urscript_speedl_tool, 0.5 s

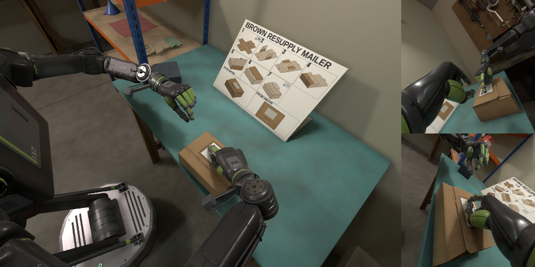R 74 540 270, -8 95 30, -26 -31 91, 0, tips 33 78 94, 29 111 121, 6 40 64, -10 38 59, -22 38 54. L -26 449 395, 55 62 -57, -49 79 38, 6, tips 15 -31 124, 15 -61 126, 7 -43 74, -10 -40 66, -21 -39 59. Base. Camera 591, 2 80 59, 100 -3 0

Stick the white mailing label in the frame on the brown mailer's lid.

speedl(in_tool([-0.042, -0.049, -0.106, 0.00, 0.00, 0.00]), a=5) # right
rq_move(255) # right
set_thumb([0.000, 0.000, 0.000]) # right
set_index([0.000, 0.000, 0.000]) # right
set_middle([0.000, 0.000, 0.000]) # right
set_ring([0.000, 0.000, 0.000]) # right
set_little([0.000, 0.000, 0.000]) # right
speedl(in_tool([0.000, 0.000, 0.000, 0.00, 0.00, 0.00]), a=5) # left
rq_move(239) # left
set_thumb([0.000, 0.000, 0.000]) # left
set_index([0.000, 0.000, 0.000]) # left
set_middle([0.000, 0.000, 0.000]) # left
set_ring([0.000, 0.000, 0.000]) # left
set_little([0.000, 0.000, 0.000]) # left
set_base([0.000, 0.000, 0.000])
